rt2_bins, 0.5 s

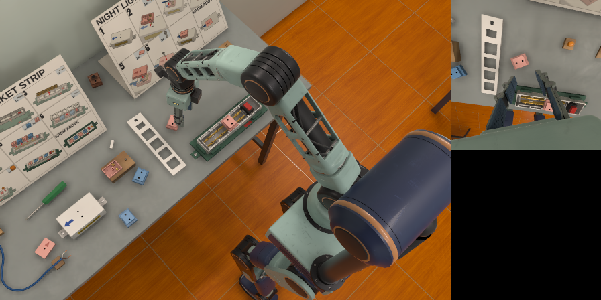R 536 64 82, 0 0 -100, 41 -91 0, 50. Base. Camera 26 489 1467, 23 -29 -93, -69 -72 6

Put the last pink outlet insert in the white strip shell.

0 145 145 100 128 129 144 162 128 128 128
